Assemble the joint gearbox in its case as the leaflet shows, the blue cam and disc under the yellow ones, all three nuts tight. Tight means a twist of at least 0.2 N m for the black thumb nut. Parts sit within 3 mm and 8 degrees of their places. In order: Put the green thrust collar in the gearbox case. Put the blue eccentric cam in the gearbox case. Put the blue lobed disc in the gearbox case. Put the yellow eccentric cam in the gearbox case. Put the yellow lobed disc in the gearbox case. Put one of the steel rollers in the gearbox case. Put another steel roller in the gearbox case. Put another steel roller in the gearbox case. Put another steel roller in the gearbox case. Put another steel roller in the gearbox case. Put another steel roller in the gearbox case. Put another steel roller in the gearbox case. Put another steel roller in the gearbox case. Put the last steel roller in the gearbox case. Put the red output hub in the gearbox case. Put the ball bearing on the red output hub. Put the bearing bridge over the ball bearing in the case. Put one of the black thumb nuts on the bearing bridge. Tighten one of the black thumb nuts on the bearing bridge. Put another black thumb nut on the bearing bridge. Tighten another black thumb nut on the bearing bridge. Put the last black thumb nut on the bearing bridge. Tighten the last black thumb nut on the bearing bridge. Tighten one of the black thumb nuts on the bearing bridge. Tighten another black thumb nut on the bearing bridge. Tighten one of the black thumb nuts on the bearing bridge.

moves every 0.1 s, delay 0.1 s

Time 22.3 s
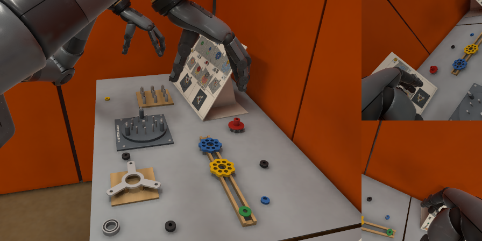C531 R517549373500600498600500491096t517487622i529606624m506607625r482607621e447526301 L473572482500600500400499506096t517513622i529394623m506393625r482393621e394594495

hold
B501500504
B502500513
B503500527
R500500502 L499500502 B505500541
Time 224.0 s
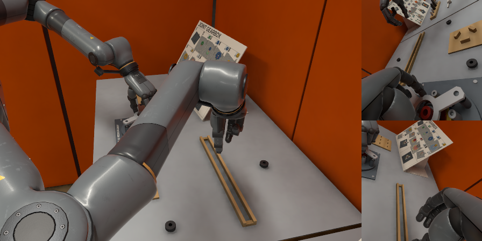C531 R528597390501600499537500593031t516523624i526570624m506570624r487540566e473560292 L473619460503600503420501560035t516491623i526422625m506455564r487458557e376542509

L500504500
L500504500
L501502499
L500500499
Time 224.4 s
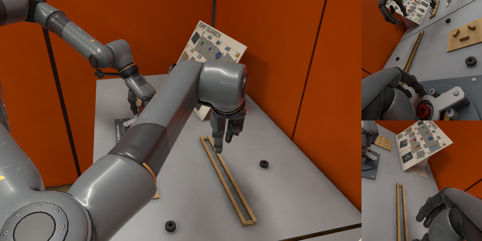C531 R528597390501600499537500593031t516523624i526570624m506570624r487540566e473560292 L473621460503600503420501560035t516491623i526422625m506455564r487458557e377543509

L499500499
L499501500
hold
hold
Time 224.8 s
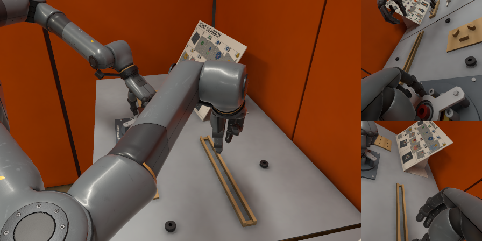C531 R528597390501600499537500593031t516523624i526570624m506570624r487540566e473560292 L473621460503600503420501560036t516491623i526422625m506455564r487458557e376543509

L500501501
hold
L500502500
hold
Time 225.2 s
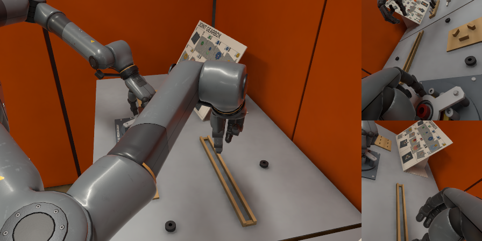C531 R528597390501600499537500593031t516523624i526570624m506570624r487540566e473560292 L473621460503600503420501560036t516491623i526422625m506455564r487458557e377543509

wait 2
Rt500496501i500505502m500496498
Rt500486502i501517503m500484487
Rt500473500i502525501m500477471
Rt501470497i503528497m500481462
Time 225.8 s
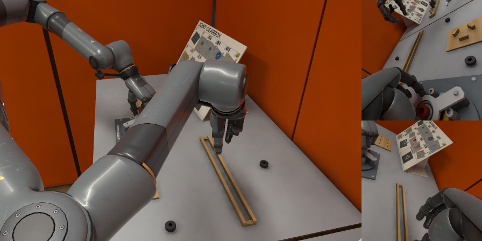C531 R528597390501600499537500593039t516515625i527582627m506558616r487540566e473560292 L473621460503600504420500560036t516491623i526422625m506455564r487458557e377543509

Rt501477496m500490468 Lt504481499m500500499r500499500
hold
Rm500498493
Rt500499500m500500496
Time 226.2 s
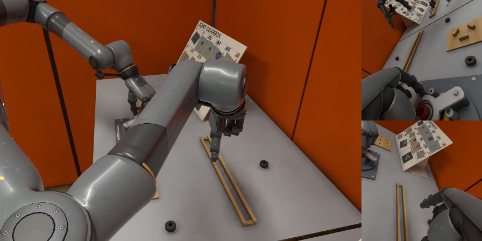C531 R528597390501600499537500593070t517488622i529605624m506544578r487540566e473560292 L473621460503600504420500560036t517491624i526422625m506455563r486457557e377543509

hold
L500500500500500500500
hold
hold
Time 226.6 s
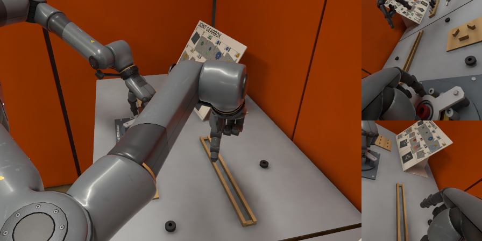C531 R528597390501600499537500593071t517487622i529605624m506544575r487540566e473560292 L473621460503600504420500560036t517491624i526422625m506455563r486457557e377543509

hold
R494500503500497500500t500502501i500498501 Lt503484499i499515498
R487500507500494500500t499507502i499493501 Lt501494500i499506500
R476500513500489500500t500511501i499489501 L500497500t500501500i500499500
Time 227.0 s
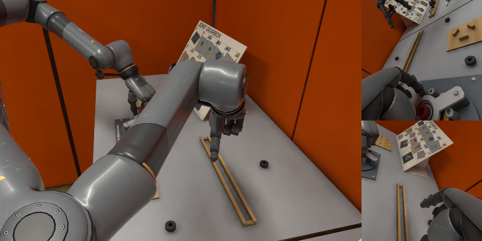C531 R526597391501600499534500594069t517488622i529604624m506544575r487540566e473560293 L473621460503600504420500560036t517491624i526422625m506455563r486457557e377543509

R466500518500484500500t500512501i499490500 L499493501499499499500t500501500
R456501524500479500500t500511500i499493499 L500484505t500502500i500499500
R450504528500476500500t499511500i499492499 L500476512499497500500t500502500i500498500
R447511530500474500500t500511500i499489500 L501469524500494501500t500505500i500495500m500500501r500500501
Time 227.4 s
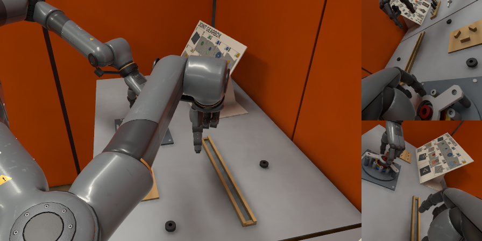C531 R510597399502600499508500600048t517503624i528591625m506544575r487540566e475563296 L473616461504600503419502559039t516493624i527420625m506455563r486457557e374539509

R447519531500474501500t500511500i499489500 L501466534499492501500i501492500m500501505r500501505
R446528531500474501500t500510500i499488500 L502465545499490500500t500501500m500502507r500503507
R445534530500474500500t500509500i500495500 L503469553499488501500m500502508r500502507
R445538529500474500500i499495500 L503476558499486501500m500500506r500501505
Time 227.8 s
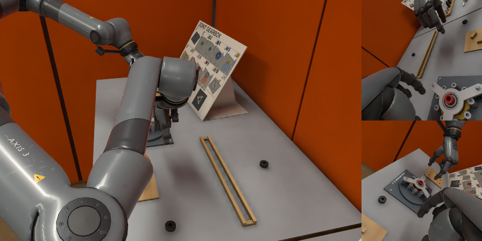C531 R490605411502600500474501597030t517514624i526578625m506544575r487540566e478569303 L473603475503600502413502550046t516497624i527413625m506456568r487458561e369533509

R448538527501476501500t500505499i499490498m500500499 L503485559499486501500m500499504
R458536523501481501500t500498500i500497500 L503493559500486501500m500499503e497494499
R469531517501486500500t500503499i499496499 L503498559500486501500r500500501
R482522510500491500500t500499500i500504501 L503499558500487501500
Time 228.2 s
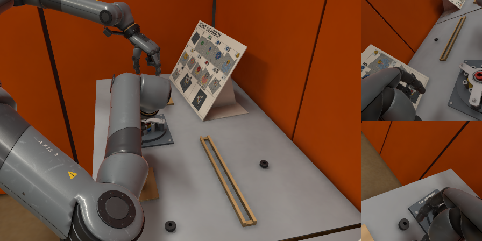C531 R466623423501600500440501580021t517520624i526570625m506544575r487540566e479582319 L475596504501600501404501528045t516496624i527412625m506456574r487459566e365529509

R492514504500496500500 L502500555500487501500
R497507501 L501501549500488500500
R499502500 L501500540500490500500
L502499527500494500500
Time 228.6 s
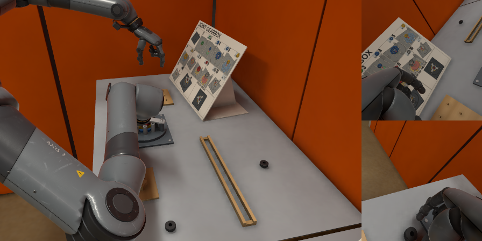C531 R463629425501600500435501576022t517520623i526573625m506544575r487540566e478584321 L476596526500600500401500510045t516496624i527412625m506456575r487459567e368531509

L501500516500496500500
L500500507
hold
L500499500501500500500
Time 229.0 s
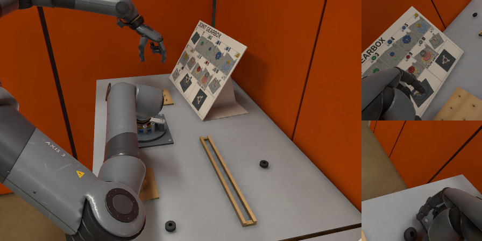C531 R463629425501600500435501576022t517520623i526573625m506544575r487540566e478584321 L476596532500600500400500505045t516496624i527412625m506456575r487459567e369532509

hold
R500500500500499500500
hold
hold
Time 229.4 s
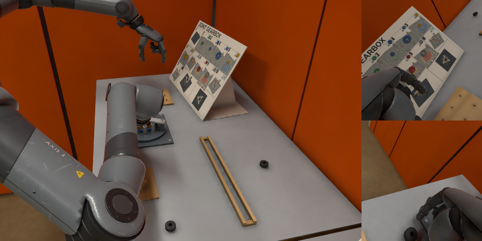C531 R463629425501600501435501576022t517520623i526573625m506544575r487540566e478583321 L476596532500600500400500505045t516496624i527412625m506456575r487459567e369532509

R501504498501501500500
R501509497
R501511497 L500500499
R501510499
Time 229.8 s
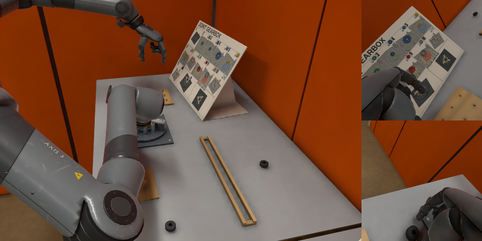C531 R463631424501600501435500576022t517520623i526573625m506544575r487540566e477584320 L476596532500600500400500505045t516496624i527412625m506456575r487459567e369532509

R500506500
hold
hold
Rt500503500i500496500
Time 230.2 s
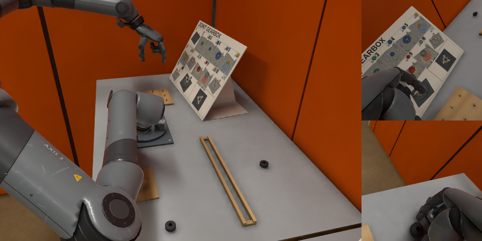C531 R463633424501600501435500576022t517520623i526573625m506544575r487540566e477585320 L476596532500600500400500505045t516496624i527412625m506456575r487459567e369532509

R500500500t500505500i499494500
Ri499494500
Rt500504500i499494499
Rt500504500i499494499
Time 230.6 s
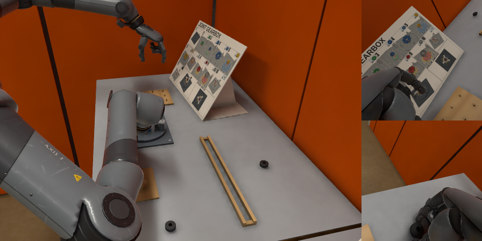C531 R463633424501600501435500576015t517524623i525567625m506544575r487540566e477585320 L476596532500600500400500505045t516496624i527412625m506456575r487459567e369532509

Ri500495500
Rt500501500i500501500
Rt501503499i500498499
Rt501507499i500494498m500500497r500500498
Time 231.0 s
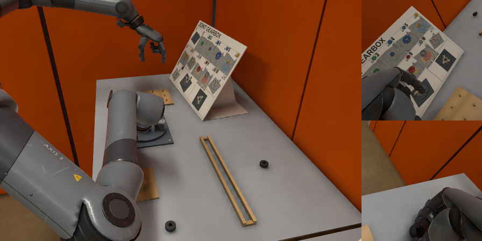C531 R463633424501600501435500576011t517526623i525564625m506544575r487540566e477585320 L476596532500600500400500505045t516496624i527412625m506456575r487459567e369532509

Rt501509498i499490497r500500497
Rm500500497
Rt501509498i499490497m500500497r500500497
Rm500500497r500500497
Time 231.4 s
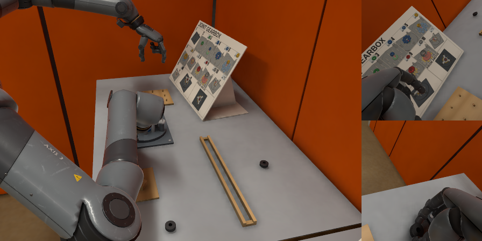C531 R463633424501600501435500576009t516528623i525563624m506544571r487541563e477585320 L476596532500600500400500505045t516496624i527412625m506456575r487459567e369532509

Rm500500497
Rm500500497r500500497
hold
R500496501m500500497r500501497
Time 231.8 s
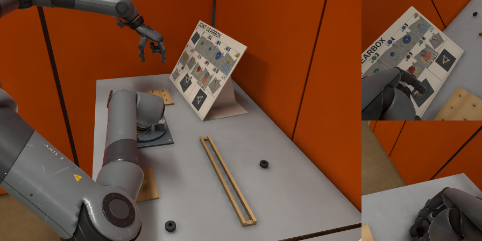C531 R463633424501600501435500576009t516528623i525562624m506544567r487541559e477585320 L476596532500600500400500505045t516496624i527412625m506456575r487459567e369532509

R500491503500501500500
R499483512500505500500
R498475523500510500500t502510498m500501498r500501499
R496468536500516500500
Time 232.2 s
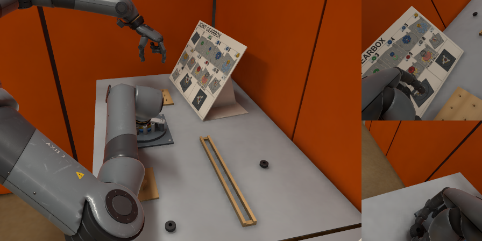C531 R463626429501600501441500581010t516528623i525562624m506544564r487542557e478585324 L476596532500600501400500505045t516496624i527412625m506456575r487459567e369532509

R496465545500520500500
R496473543500519499500
R496485535501516499500
R498496521501510500500
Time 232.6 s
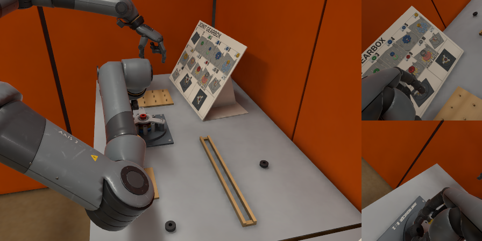C531 R461615447502600500465501594010t516528623i525563624m506545563r486542557e480586339 L476596532500600500400500505045t516496624i527412625m506456575r487459567e369532509

R499502509501504500500
hold
hold
hold
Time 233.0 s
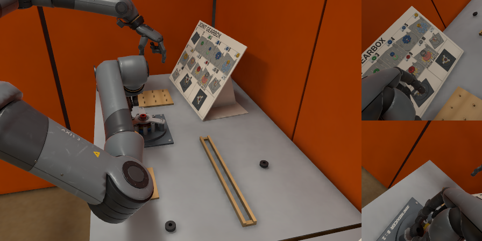C531 R461616450502600501469500595010t516528623i525563624m506545563r486542557e479587341 L476596532500600500400500505045t516496624i527412625m506456575r487459567e369532509

hold
R500501500500500501500
R500501501499500504500
R500502501499500505500
R501504501t503509498r500501499
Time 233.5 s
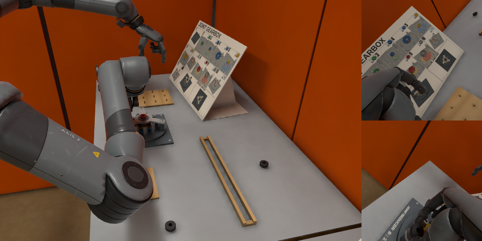C531 R461616450498600500469499595010t516528623i525563624m506545563r486542557e479587341 L476596532500600500400500505045t516496624i527412625m506456575r487459567e369532509

R500506500
R500505500
R500503500
hold
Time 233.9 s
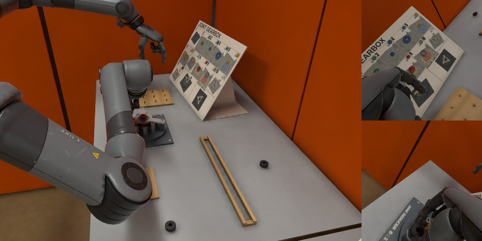C531 R461618450497600500469499595010t517528623i525563624m506545563r486543556e479588341 L476596532500600500400500505045t516496624i527412625m506456575r487459567e369532509

hold
R500501499t501505499i499495499
R501501497t500499500i500499500
R503501495500500499500i500501500
R503501494t500498500i500501499
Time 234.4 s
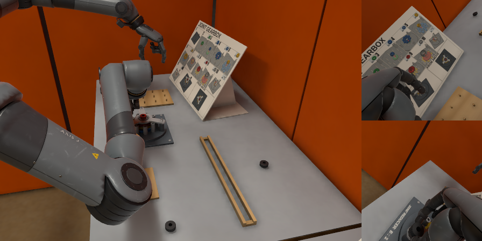C531 R461618449498600500469499595012t517527623i525566625m506545563r486543556e479588340 L476596532500600500400500505045t516496624i527412625m506456575r487459567e369532509

R504501494500500499500t500497500i500500499
R504501494500500499500t500496500i500499499
R505501494499500498500t500492500i500504499m500499504r500498504
R505502493t500487500i501509499m500500506r500499505
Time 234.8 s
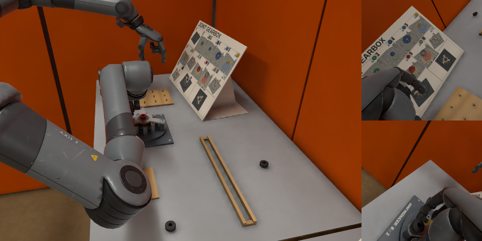C531 R462618447499600500469500595020t517523623i526574625m506545564r486543557e479587338 L476596532500600500400500505045t516496624i527412625m506456575r487459567e369532509

R505502493500501499500t500484500i501514499m500500506r500499505
R505501494500501499500t500482500i502519499m500500506r500499506
R504500495500500498500t500482500i502523498m500500505
R503500495t500485500i501514500m500499504r500499504
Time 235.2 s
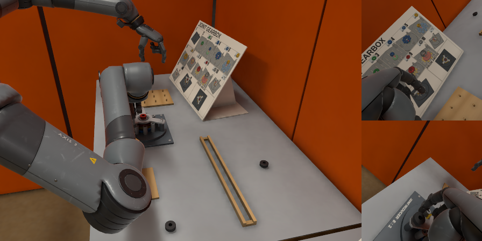C531 R464619445501600500469500595052t517502624i528597624m506544572r487541564e479587336 L476596532500600500400500505045t516496624i527412625m506456575r487459567e369532509

R502500496i500503501
R503500496t500497500
R504500496i499496501m500500501r500500501
R504501496
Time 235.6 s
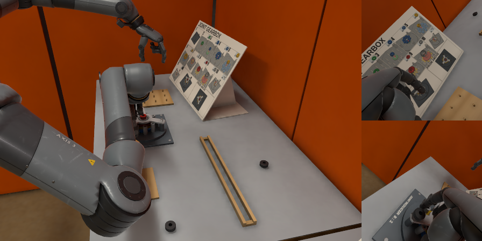C531 R466619443502600500469500595062t516493624i528600625m506543575r487540566e479587334 L476596532500600500400500505045t516496624i527412625m506456575r487459567e369532509

R504501496
R504501496
R505501496500500499500
R506501496
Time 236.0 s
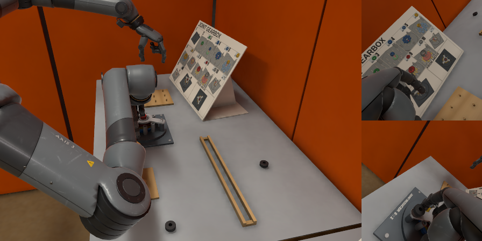C531 R467619442502600500469500595064t516493624i529603624m506544575r487540567e479586332 L476596532500600500400500505045t516496624i527412625m506456575r487459567e369532509

R506501495i499495501
R506500495i499493502
R505500495i499492502
R505500495i499490502
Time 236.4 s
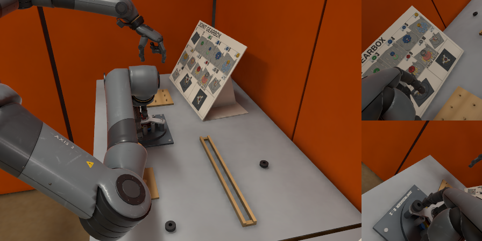C531 R469619441502600500470500595064t516493624i529604624m506544575r487540567e479586331 L476596532500600500400500505045t516496624i527412625m506456575r487459567e369532509

R504500494i499490502
R501499493i499491502
R499499493
R497500494
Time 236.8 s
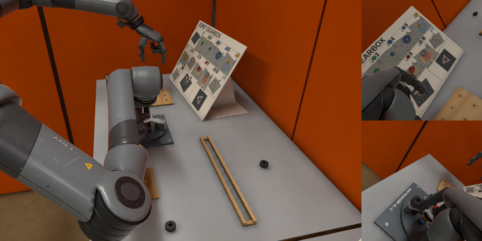C531 R471619438503600500470500595059t516493624i528594626m506544575r487540567e479585328 L476596532500600500400500505045t516496624i527412625m506456575r487459567e369532509

R496500494
R495500495i500502500
R494499496i500503500
R493499497i500505499
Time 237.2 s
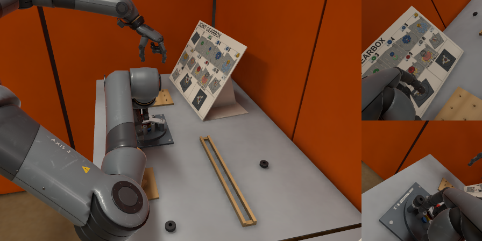C531 R470619436503600500470501595058t516493624i528592627m506544575r487540567e479585326 L476596532500600500400500505045t516496624i527412625m506456575r487459567e369532509

R492500498i500506499
R492500498i501507498
R492500499i501509498
R492500500i501510498
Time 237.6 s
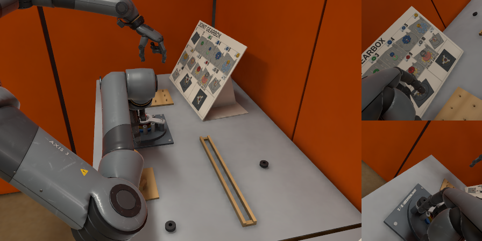C531 R468619435503600500470501595058t516493624i528592626m506544575r487540567e478585325 L476596532500600501400500505045t516496624i527412625m506456575r487459567e369532509

R492499501i501511497
R491499502i501513497
R491499503i501514496
R492500505i501515496
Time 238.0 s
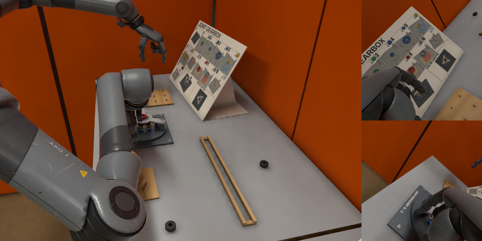C531 R465619434503600500469501595059t516493624i528593626m506544575r487540567e478586325 L476596532500600501400500505045t516496624i527412625m506456575r487459567e369532509

R495499507i501515496
R497499508i501513496
R500500508
R502500507
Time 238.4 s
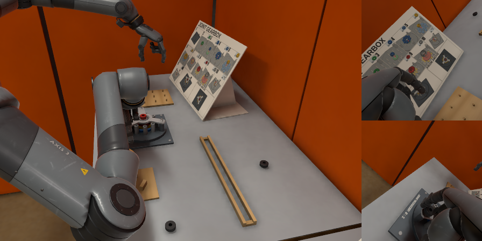C531 R463619437503600500469501595066t516493624i529608622m506544575r487540567e478587328 L476596532500600500400500505045t516496624i527412625m506456575r487459567e369532509

R502500506i500500501
R502501505i499495502
R504501503i499491503
R505500502i499490503 L501500500
